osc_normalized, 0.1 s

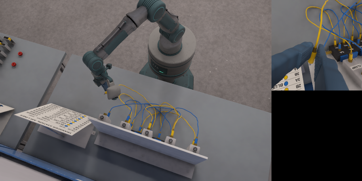R 601 -38 245, 6 26 -96, 14 95 27, 10. Base. Camera 866 412 1437, -27 -26 -93, -60 80 -5

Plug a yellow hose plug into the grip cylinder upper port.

[0.038, 0.047, 0.051, -0.006, 0.002, 0.115, 0.89, 0.000, 0.000, 0.000]
